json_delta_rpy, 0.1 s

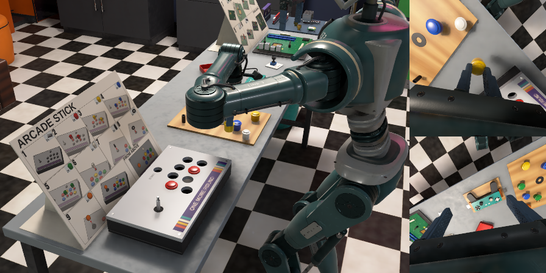R 353 -222 1147, 0 0 -100, 0 100 0, 110. L 318 216 965, 0 0 -100, -67 75 0, 23. Base. Camera -300 1214 1629, 49 -69 -53, -81 -58 1

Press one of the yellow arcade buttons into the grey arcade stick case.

{"left": {"position": {"x": 1.7, "y": 23.1, "z": 0.0}, "grip": 0.00}}
